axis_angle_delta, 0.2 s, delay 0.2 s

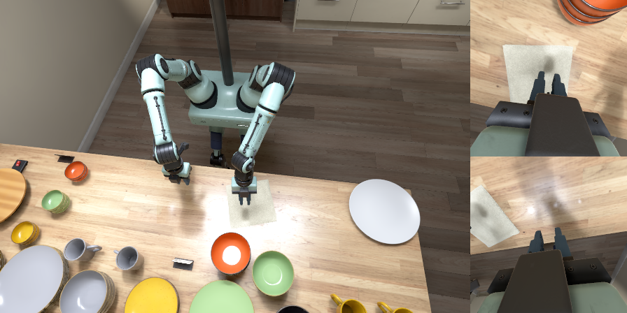R 458 -90 185, -1 0 -100, 0 -100 0, 26. L 483 160 110, 30 4 -95, 15 -99 0, 18. Camera 842 243 1143, -47 -13 -87, -16 99 -6

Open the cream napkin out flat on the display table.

right position: 1.4 -2.2 -2.4; rotation: -0.18 -0.98 -0.10 0.1
left position: 7.4 -4.1 -5.9; rotation: 0.16 -0.91 0.39 4.5
